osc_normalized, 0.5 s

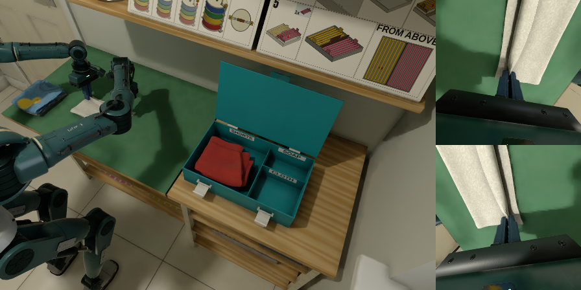R 528 -117 786, -24 0 -97, 97 0 -24, 4. L 526 85 787, -23 0 -97, -97 0 23, 4. Base. Camera -23 -805 1679, 52 25 -82, 44 -90 1

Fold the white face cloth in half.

[0.004, 0.005, -0.004, -0.006, 0.008, 0.000, 0.62, 0.018, 0.007, -0.008, -0.008, 0.010, -0.001, 0.61, 0.000, 0.000, 0.000]
